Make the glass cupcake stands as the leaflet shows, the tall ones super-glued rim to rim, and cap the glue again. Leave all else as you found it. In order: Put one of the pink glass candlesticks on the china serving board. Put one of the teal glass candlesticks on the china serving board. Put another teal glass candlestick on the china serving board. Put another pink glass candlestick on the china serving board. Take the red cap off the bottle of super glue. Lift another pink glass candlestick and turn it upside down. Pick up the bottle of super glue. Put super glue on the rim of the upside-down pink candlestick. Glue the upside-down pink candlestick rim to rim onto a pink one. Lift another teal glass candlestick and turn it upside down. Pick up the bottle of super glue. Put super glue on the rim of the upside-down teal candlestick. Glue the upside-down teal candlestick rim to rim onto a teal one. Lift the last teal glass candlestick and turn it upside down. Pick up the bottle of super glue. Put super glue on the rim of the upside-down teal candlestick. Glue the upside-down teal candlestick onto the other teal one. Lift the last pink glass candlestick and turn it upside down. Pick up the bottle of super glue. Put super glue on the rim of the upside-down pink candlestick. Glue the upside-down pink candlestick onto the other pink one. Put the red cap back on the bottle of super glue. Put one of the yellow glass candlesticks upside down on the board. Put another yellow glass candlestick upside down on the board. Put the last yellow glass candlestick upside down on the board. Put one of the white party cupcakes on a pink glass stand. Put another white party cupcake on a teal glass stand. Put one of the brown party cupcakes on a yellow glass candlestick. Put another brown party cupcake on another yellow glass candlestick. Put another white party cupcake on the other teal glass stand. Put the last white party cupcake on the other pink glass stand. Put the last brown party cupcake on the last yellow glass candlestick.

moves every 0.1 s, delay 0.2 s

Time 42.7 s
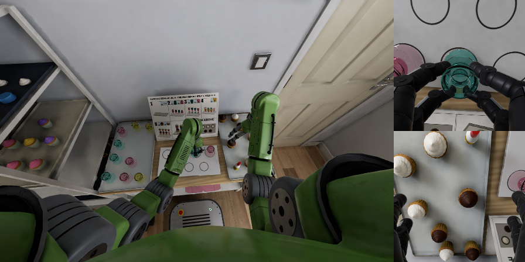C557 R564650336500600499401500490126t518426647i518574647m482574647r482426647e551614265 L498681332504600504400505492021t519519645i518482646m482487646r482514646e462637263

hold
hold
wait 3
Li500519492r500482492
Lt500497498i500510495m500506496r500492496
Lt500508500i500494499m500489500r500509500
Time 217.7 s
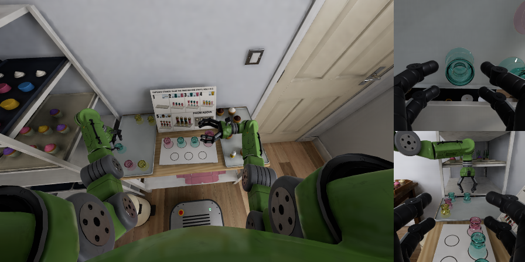C557 R509643345400500491491500600067t519458647i518541647m482541647r482459647e557620279 L378682347500600500508500400052t519533647i518466647m482466647r482534646e423614283

hold
hold
hold
L502499499
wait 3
L500500499
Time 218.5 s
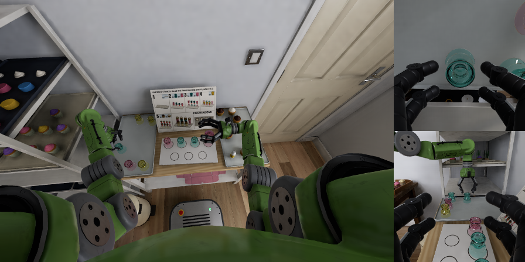C557 R509643345400500491491500600067t519458647i518541647m482541647r482459647e557620279 L379682347499600500508500400052t519533647i518466647m482466647r482534646e423615283

L500502499
L500505499
L501508499
L501510499
L500511499
L500511499
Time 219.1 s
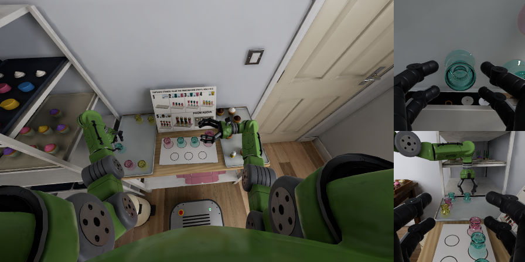C557 R509643345400500491491500600067t519458647i518541647m482541647r482459647e557620279 L379686347500600500508500400052t519533647i518466647m482466647r482534646e423616284

L500509499
L500506499
L500503499
hold
hold
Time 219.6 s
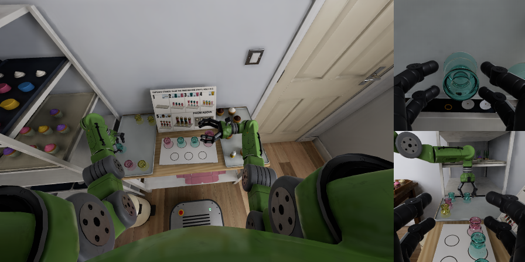C557 R509643345400500491491500600067t519458647i518541647m482541647r482459647e557620279 L378691347500600500508500400052t519533647i518466647m482466647r482534646e423617284

hold
Lt500495500i500505500m500505500r500495500
hold
Lt500495500i500505500m500505500
Lt500495500i500505500m500505500r500495500
Lt500495500i500505500m500505500r500495500
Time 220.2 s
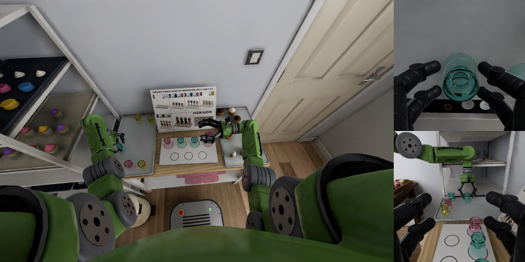C557 R509643345400500491491500600067t519458647i518541647m482541647r482459647e557620279 L378691347499600500508500400043t519529647i518470647m482470647r482530646e423617284

Lt500495500i500505500m500505500
Lt500495500i500505500m500505500r500495500
Lt500495500i500505500m500505500r500496500
Lt500495500i500505500m500505500r500496500
Lt500495500i500505500m500505500r500496500
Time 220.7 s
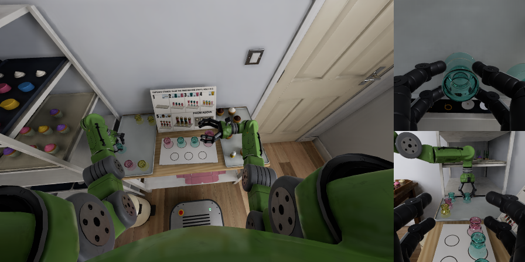C557 R509643345400500491491500600067t519458647i518541647m482541647r482459647e557620279 L378691347499600500508500400028t519521647i518477647m482477647r482524646e423617284

Lt499500500i500505500m500505500r500496500
Lt500501500i500505500m500505500r500495500
R501500499 Li500505500m500500499r500501500
Li500505500m500499500r500501500
Li500505500
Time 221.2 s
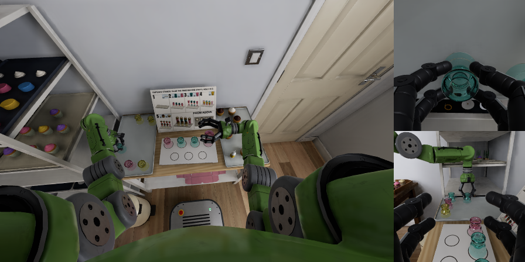C557 R509643345400500491491500600067t519458647i518541647m482541647r482459647e557620279 L378691347499600500508500400019t519520647i518485647m482481647r482521647e423617284

R501499499 Li500506500
Lt500496498i500504498m500505498r500494498
Lt500491497i500510495m500512496r500488496
Lt500487495i500516492m500518493r500481493
Lt500491497i500514493m500513495r500484495
Li500514494
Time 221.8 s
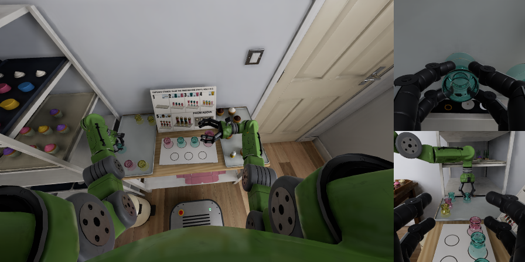C557 R510643345400500491491500600067t519458647i518541647m482541647r482459647e557620279 L378691347499600500508500400012t519516645i518488646m482483646r482521646e423617284

Li500513494r500485495
hold
L500497499
L500495499
L501490500
L501485500
L501480500
L501477499t499492497i500514494m500514495
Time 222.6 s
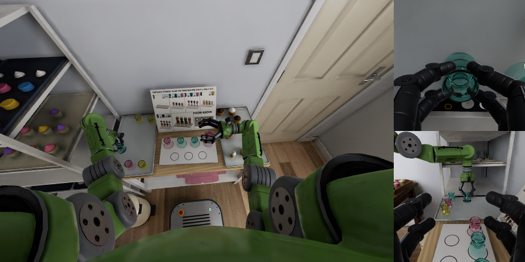C557 R510643345400500491491500600067t519458647i518541647m482541647r482459647e557620279 L378688347499600500508500400012t519516645i518488646m482483646r482521646e423616284

L501474498t499491497i500516493m500516494r500482494
L501474499500500499500t499490496i500518492m500517493r500480493
L506476499500500497500t500489496i500519491m500518492
Re500499501 L514479498500500494500e500494500
L524482498501500490500
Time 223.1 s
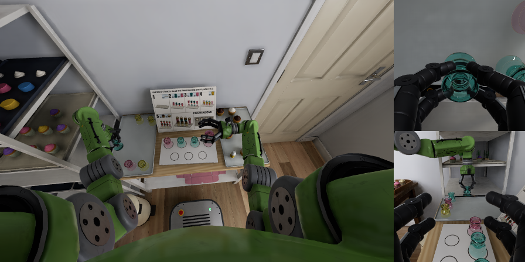C557 R510643345400500491491500600067t519458647i518541647m482541647r482459647e557620279 L379676347500600500508500400012t519515645i518488646m482483646r482521646e423612283

L533484498501500487500
L540486498501500484500
L544487498501500483500
L545488498501500483500
L545490498501500482500
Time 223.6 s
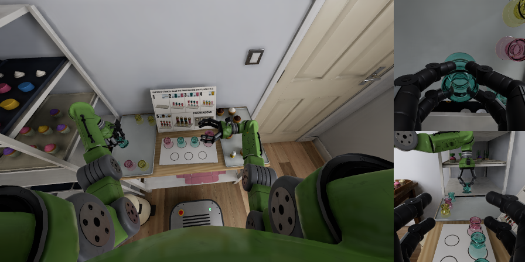C557 R510643345400500491491500600067t519458647i518541647m482541647r482459647e557620279 L395668347521598502508501400010t519514645i518488646m482483646r482521646e426608281

L544490498501501482500
L543488498501501482500
L542487498502500482500
L542488497502500481500
Re500499501 L542489496501500482500e506500495
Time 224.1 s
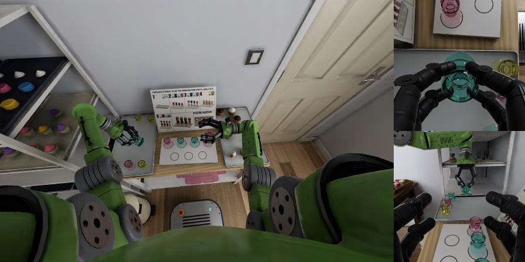C557 R510643345400500491491500600067t519458647i518541647m482541647r482459647e557620279 L418662346549587505508501400010t519514645i518488646m482483646r482521646e429603277

Re500498501 L542490497501500482500e507506496
L541491498501500481500
L540492498501500481500
L540491498502500482500
L540491498502500482500
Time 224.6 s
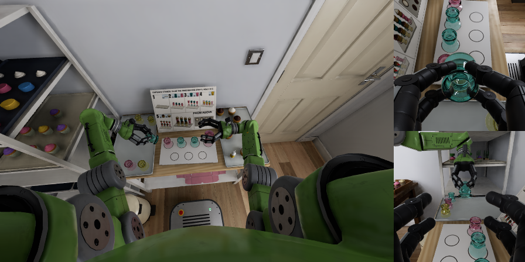C557 R510643345400500491491500600067t519458647i518541647m482541647r482459647e557620279 L440656346573568507509501400009t519514645i518489646m482483646r482521646e433605274

L539491498502500481500
L539490498502500481500
L539491497501500482500
L540492498501500482500
L540492499502500481500
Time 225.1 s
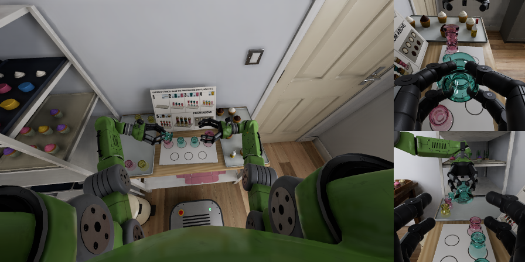C557 R510643345400500491491500600067t519458647i518541647m482541647r482459647e557620279 L461650345591541509509501400009t519514645i518489646m482483646r482521646e438607272

L539492499502500481500
L536492499502500483500
L533493499501500485500
L526493498501500488500
L518496498501500492500
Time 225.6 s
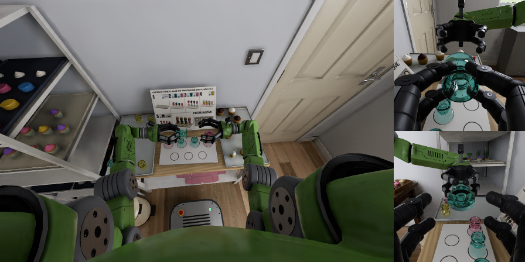C557 R510643345400500491491500600067t519458647i518541647m482541647r482459647e557620279 L483645345599509509509501400009t519513645i518489646m482483646r482521646e443611271

L510497498500499496500
L504498499500499498500
L500499499500500499500
hold
hold
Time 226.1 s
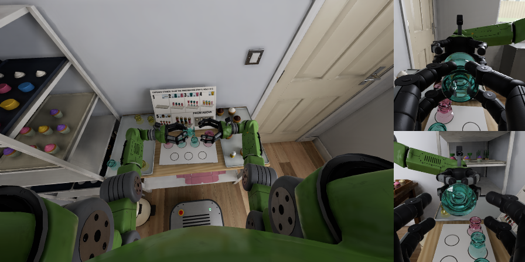C557 R509643345400500491491499600067t519458647i518541647m482541647r482459647e557620279 L488643345600501510509501400009t519513645i518489646m482483646r482521646e444612270

R498499499
R497499498
R494500497500500501500
R490501497
R487501498
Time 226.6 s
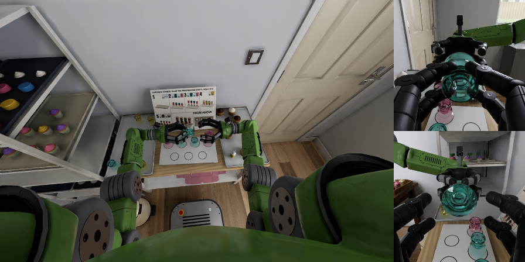C557 R509643345400500491491499600067t519458647i518541647m482541647r482459647e556620279 L488643345600501509509501400009t519513645i518489646m482483646r482521646e444612270

R485500498500501501500
R485500498
R486500497
R488500498
R490499499
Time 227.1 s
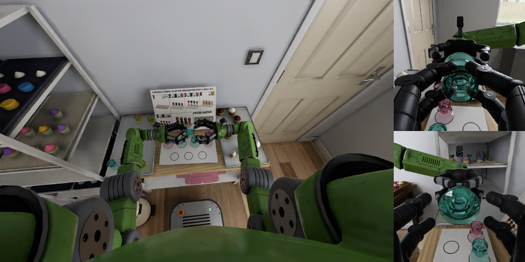C557 R501644344400498492492500600067t519458647i518541647m482541647r482459647e554621277 L488643345600501509509501400009t519513645i518489646m482483646r482521646e444612270

R494498499
R497499498
R498499498
hold
hold
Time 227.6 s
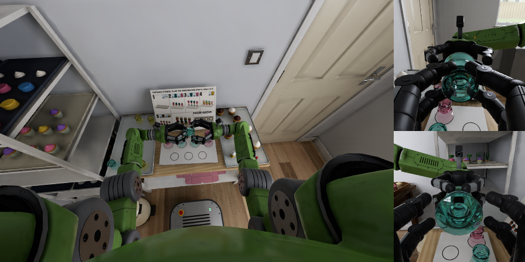C557 R498644344400498492492500600067t519458647i518541647m482541647r482459647e553621276 L488643345600501509509501400009t519513645i518489646m482483646r482521646e444612270

hold
Rt500505500i500495500m500495500r500505500
hold
Rt500505500i500495500m500495500r500505500
Rt500505500i500495500m500495500r500505500
Rt500505500i500495500m500495500r500505500
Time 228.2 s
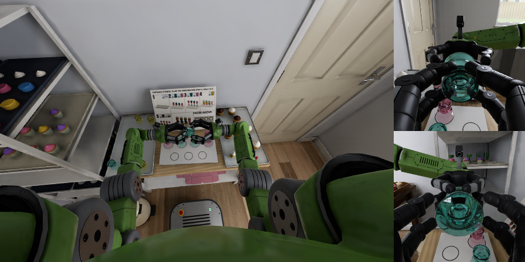C557 R497644344400498492492500600058t519463647i518537647m482537647r482463647e553621276 L488643345600501509509501400009t519513645i518489646m482483646r482521646e444612270

Rt500505500i500495500m500495500r500505500
Rt500505500i500495500m500494500r500505500
Rt500505500i500495500m500494500r500505500
Rt500505500i500495500m500494500r500506500
Rt500505500i500495500m500494500r500506500
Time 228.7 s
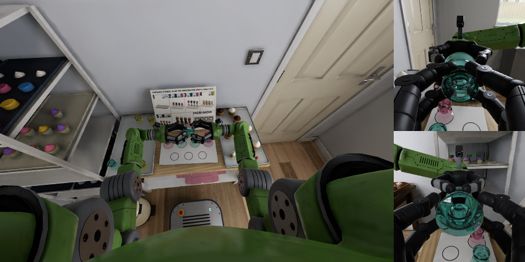C557 R497644344400498492492500600043t519471647i518530647m482529647r482470647e553621276 L488643345600501509509501400009t519513645i518489646m482483646r482521646e444612270

Rt500505500i500495500m500494500r500506500
Rt499500500i500495500m500494500r500506500
Rt500499500i500495500m500499500r500506500
Rt500504499i500496499m500495498r500504499
Rt500510497i500490497m500488496r500511496
Rt500513496i500487495m500484494r500515494
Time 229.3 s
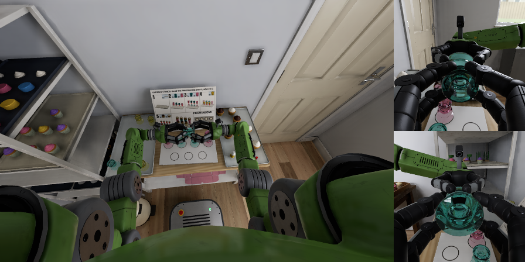C557 R497644344400498492492500600035t518473647i518524647m482524647r482476648e553621276 L488643345600501509509501400009t519513645i518489646m482483646r482521646e444612270

Ri500487496m500485495
Rm500485495 L500499498
Rt500511497i500487496m500484495r500515495
Ri500486496m500483495r500516495
Rt500513496i500485495m500481494r500518494
Rt499514496i500483494m500480493r500520493
hold
Rt499513496
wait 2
Lt499494497i500514493m500515494r500483494
Lt499505500i500499498m500502498r500495498
Lt499518501i500482501m500487500r500510500
Lt499522502i500475501m500482501r500515501
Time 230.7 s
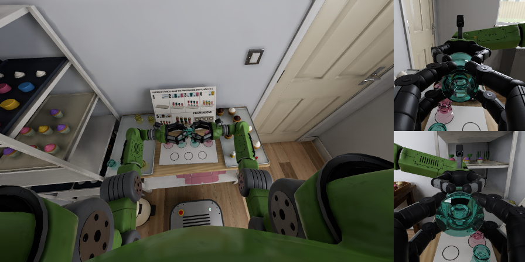C557 R497644344400498492492500600028t519477646i518521646m482522646r482478646e553621276 L488643345600501509509501400009t519514645i518489646m482483646r482521646e444612270

Lt499519501i500474501m500480501r500518501
Rt500509497i500490497m500487496r500514496 Lt500509500i500486500m500488500r500511500
Lt500502500i500496500m500496500r500504500
hold
Rm500486496 Lm500501500r500499500
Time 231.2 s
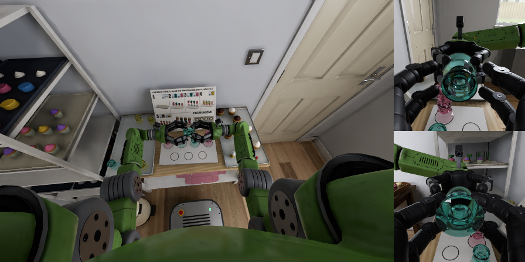C557 R497644344400498492492500600028t519477646i518521646m482522646r482478646e553621276 L488643345600501509509501400058t518537646i518463646m482463647r482537647e444612270

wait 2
B496500500
B484500500
B473500500
B469500500
B478500500
